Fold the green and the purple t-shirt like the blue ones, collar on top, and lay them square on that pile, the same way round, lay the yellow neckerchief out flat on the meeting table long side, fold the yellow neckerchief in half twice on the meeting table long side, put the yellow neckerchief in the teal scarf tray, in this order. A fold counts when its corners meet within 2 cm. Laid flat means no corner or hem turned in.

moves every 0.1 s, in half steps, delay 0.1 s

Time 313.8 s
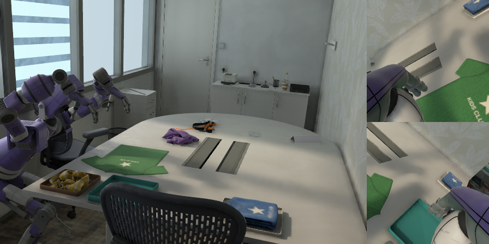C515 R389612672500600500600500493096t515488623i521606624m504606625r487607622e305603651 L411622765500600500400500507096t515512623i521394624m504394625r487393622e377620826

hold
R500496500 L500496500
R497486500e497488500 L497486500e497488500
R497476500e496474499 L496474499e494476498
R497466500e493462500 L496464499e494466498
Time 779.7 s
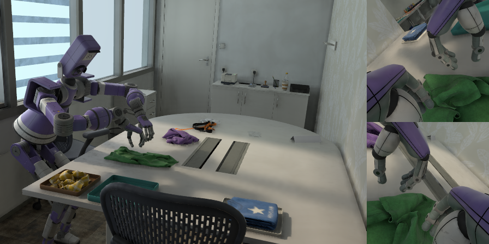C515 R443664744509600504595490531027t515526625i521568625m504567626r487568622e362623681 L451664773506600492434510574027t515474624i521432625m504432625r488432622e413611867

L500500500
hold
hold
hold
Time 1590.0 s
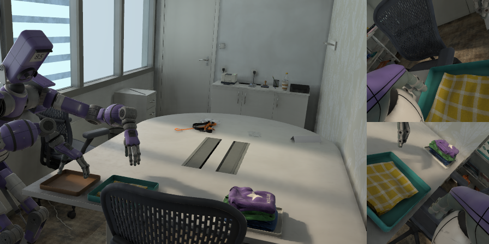C515 R394655611500600500600500494096t515488623i521606624m504606625r487607622e311615565 L445656664500600500462500592096t515512623i521394624m504394625r487394622e386623737

L500500500
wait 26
L493496507498494499500
L484492516497488498500e491506540
L475488524495482494500
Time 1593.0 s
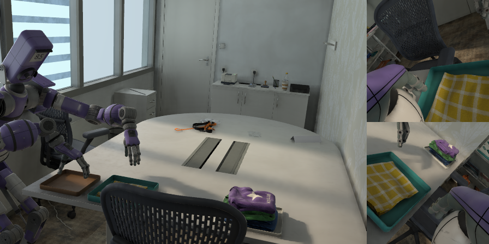C515 R394655611500600500600500494096t515488623i521606624m504606625r487607622e311615565 L444656664501600499460501592096t515512623i521394624m504394625r487394622e386624739

L468484529493476493500
L464484531491474491500
L464484531491476491500
L464486531493474493500
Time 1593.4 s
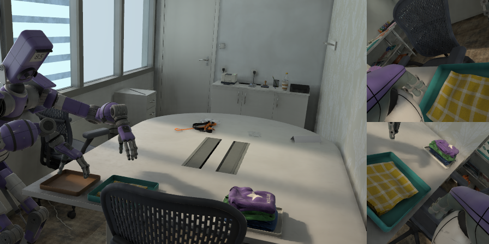C515 R394655611500600500600500494096t515488623i521606624m504606625r487607622e311615565 L439653669506600496448507585096t515512623i521394624m504394625r487394622e382627752

L465486529493474493500
L464484526493476493500
L463484528493474493500
L466486527493474493500
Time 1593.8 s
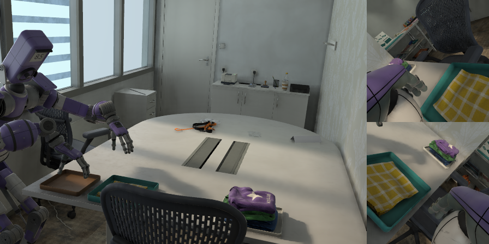C515 R394655611500600500600500494096t515488623i521606624m504606625r487607622e311615565 L431649676515598491431517571096t515512623i521394624m504394625r487394622e377629762

L468486529493476493500
L466484530493476493500
L465484529493474493500e483498527
L464482526493474493500
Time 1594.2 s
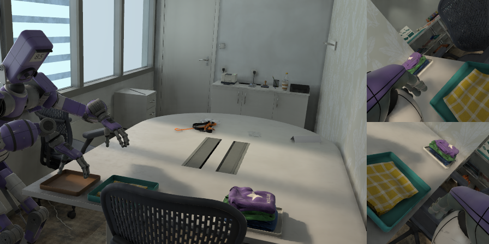C515 R394655611500600500600500494096t515488623i521606624m504606625r487607622e311615565 L423645683523597489420525555096t515512623i521394624m504394625r487394622e372631770

L466482527493476493500
L465486529493476493500
L465486529493474493500
L472490522496480495500
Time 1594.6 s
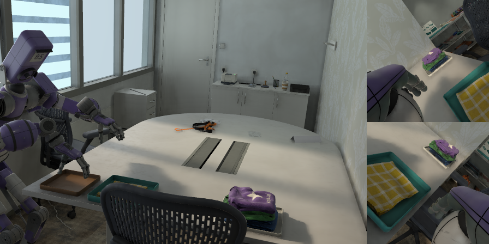C515 R394655611500600500600500494096t515488623i521606624m504606625r487607622e311615565 L417642688530595488414532539096t515512623i521394624m504394625r487394622e368631774

L480494515498484496500
L490496507
hold
L500500500
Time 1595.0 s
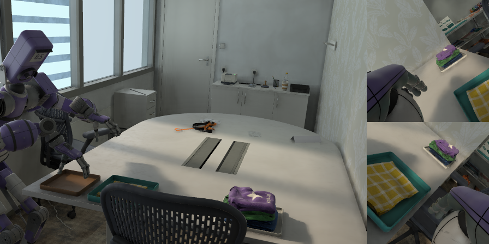C515 R394655611500600500600500494096t515488623i521606624m504606625r487607622e311615565 L411639693536593489411537525096t515512623i521394624m504394625r487394622e367633775

hold
hold
hold
hold
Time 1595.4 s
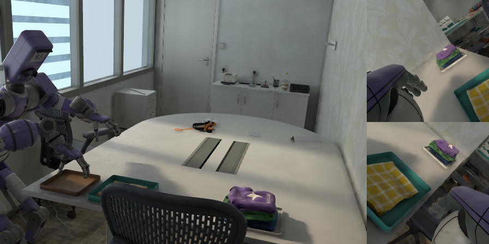C515 R394655611500600500600500494096t515488623i521606624m504606625r487607622e311615565 L411639693536593490411537525096t515512623i521394624m504394625r487394622e367633775

hold
hold
hold
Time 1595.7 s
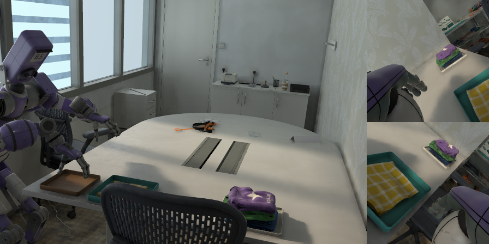C515 R394655611500600500600500494096t515488623i521606624m504606625r487607622e311615565 L411639693536593490411537525096t515512623i521394624m504394625r487394622e367633775

hold
hold
hold
hold
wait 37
done
